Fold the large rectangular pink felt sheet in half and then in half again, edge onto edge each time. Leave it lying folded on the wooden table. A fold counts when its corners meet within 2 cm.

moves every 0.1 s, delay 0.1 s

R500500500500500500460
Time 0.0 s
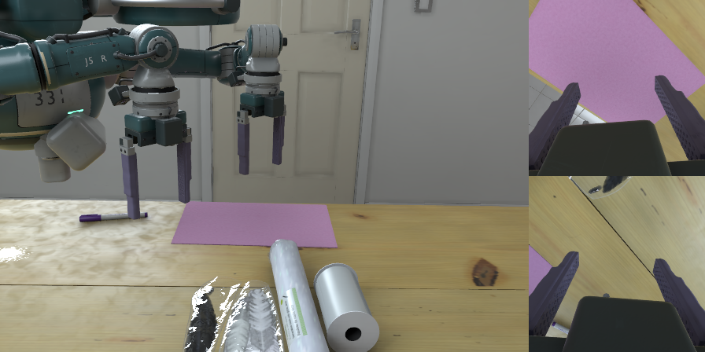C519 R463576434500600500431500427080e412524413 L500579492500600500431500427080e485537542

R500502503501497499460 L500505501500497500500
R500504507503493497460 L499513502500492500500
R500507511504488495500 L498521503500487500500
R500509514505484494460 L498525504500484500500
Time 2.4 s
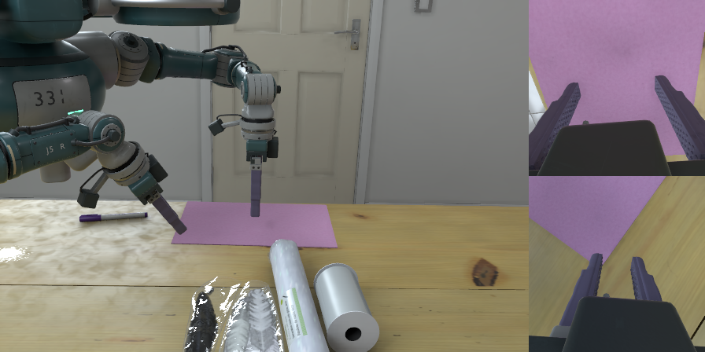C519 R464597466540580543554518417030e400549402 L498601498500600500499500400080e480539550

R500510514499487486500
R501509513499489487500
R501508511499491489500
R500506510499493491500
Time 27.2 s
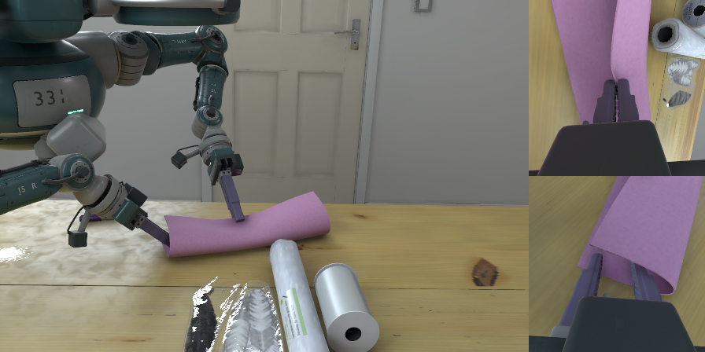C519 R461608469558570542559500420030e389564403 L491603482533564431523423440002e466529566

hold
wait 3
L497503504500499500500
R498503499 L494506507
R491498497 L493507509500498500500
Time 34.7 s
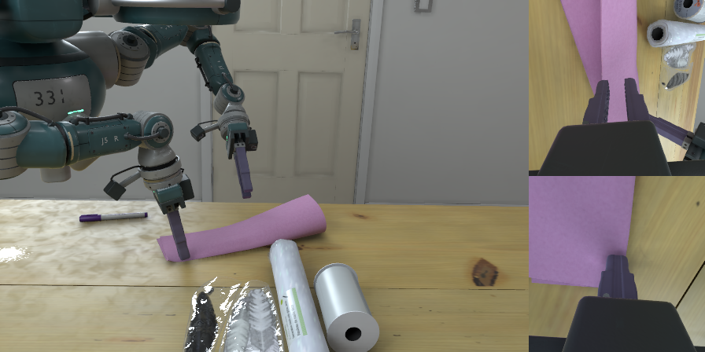C519 R468609458519598508538500407000e413547418 L495593496520564426511424436016e455517571

hold
hold
hold
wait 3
L499500501
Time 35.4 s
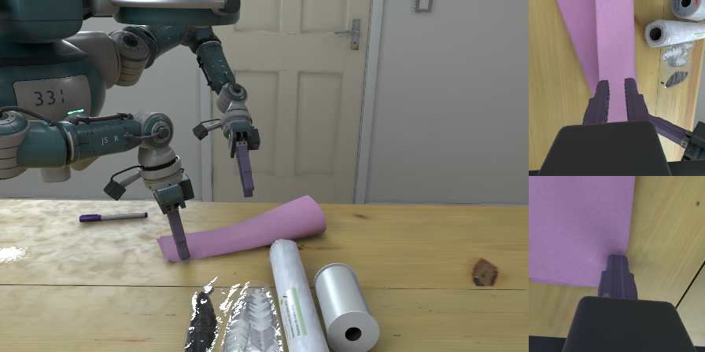C519 R468609458519598508538500407000e413547418 L495593496520564426511424436016e455517571

hold
hold
L499501500
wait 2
L502499499500499499500
L508498496499498497500
L518497492499496494500
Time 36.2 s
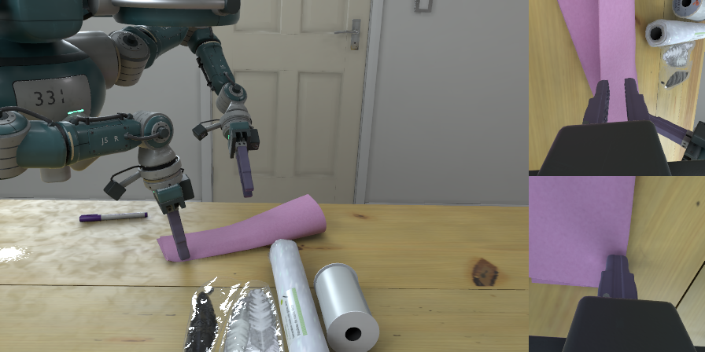C519 R468609458519598508538500407000e413547418 L495593496520564426511424436016e455517571

L528495489499494491500
L537493486499492489500
L544491484499489487500
L549490483501487486500e520516491
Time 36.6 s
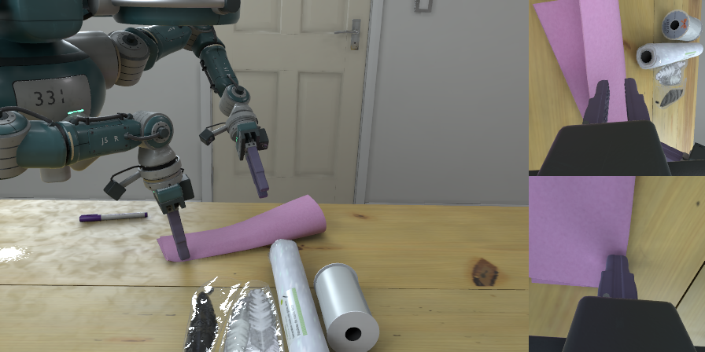C519 R468609458519598508537500407000e413547418 L504591492532561427507422438016e458520570

L550489484503485486500
L548490486505484487500
L545492489507483489500
L538494491510483492500
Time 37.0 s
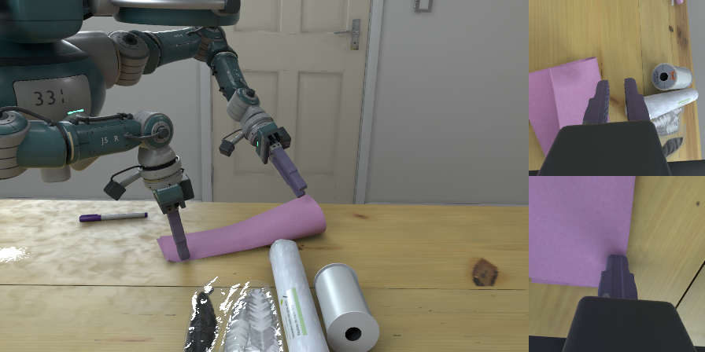C519 R468609458519598508537500407000e413547418 L523588486554555436505422437016e467526565

L529498493513483496500
L518501495515485500500
L508504496517488503500
L499505497518491505500
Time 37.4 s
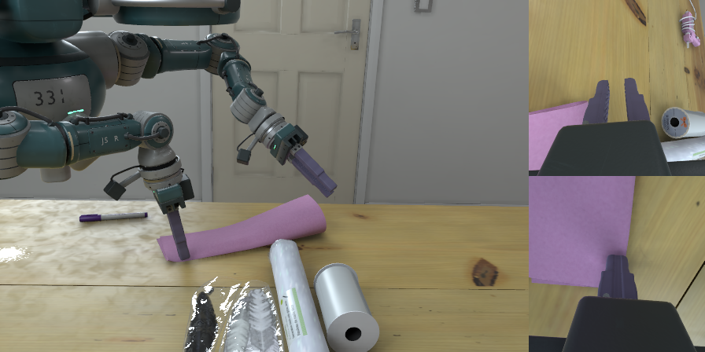C519 R468609458519598508537500407000e413547418 L535586482569559458514432428016e476533557

L492506497519493507500e519509471
L486505497518496508500e516506472
L483503498517498509500
L481503500515500509500
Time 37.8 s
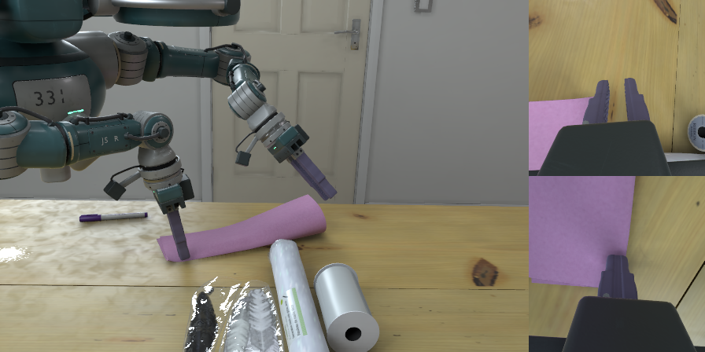C519 R468609458519598508537500407000e413547418 L533588481567572480526453416016e482537547

L483501500513501508500
L486500500510501506500
L490500500507501504500
hold
